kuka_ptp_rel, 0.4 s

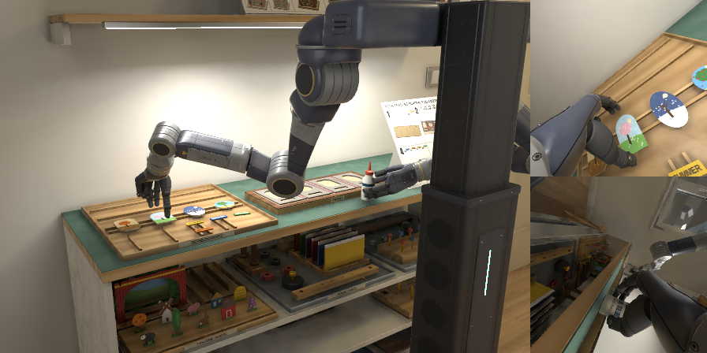R joints -41 -43 44 106 -72 59 5, 339 -177 876, 87 31 -38, -34 94 -1, 31, tips 15 21 124, 23 67 126, 7 68 125, -10 42 58, -21 41 53. L joints -3 38 57 83 -2 -83 -55, 520 414 885, 0 0 -100, -100 1 0, 86, tips 15 4 124, 24 -97 126, 7 -97 125, -10 -40 66, -21 -39 59. Torso joints 627. Base. Camera -711 851 1337, 82 -51 -28, -53 -85 -1

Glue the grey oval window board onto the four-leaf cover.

R: PTP_REL {A1 0.12, A2 0.18, A3 -0.33, A4 -0.53, A5 0.06, A6 -0.04, A7 -0.58}
R: GRIP(16.5)
L: GRIP(86.0)
